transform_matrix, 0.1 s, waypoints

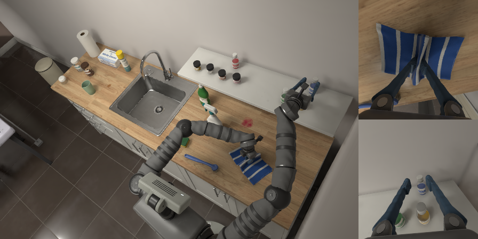R 861 -187 1437, 96 7 -28, 7 -100 0, 44. L 565 -44 946, 0 0 -100, -37 -93 0, 5. Camera 1 -478 2527, 28 51 -81, 65 -73 -23
right matrix: 0.283 0.070 0.956 0.861 0.020 -0.998 0.067 -0.187 0.959 0.000 -0.284 1.437; gripper: 0.044
left matrix: 0.931 -0.366 0.004 0.565 -0.366 -0.931 -0.004 -0.044 0.006 0.002 -1.000 0.946; gripper: 0.005

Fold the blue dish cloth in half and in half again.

right matrix: 0.288 0.067 0.955 0.860 0.018 -0.998 0.065 -0.186 0.957 -0.002 -0.288 1.437
left matrix: 0.900 -0.435 -0.004 0.546 -0.435 -0.900 0.003 -0.043 -0.005 -0.001 -1.000 1.023; gripper: 0.007
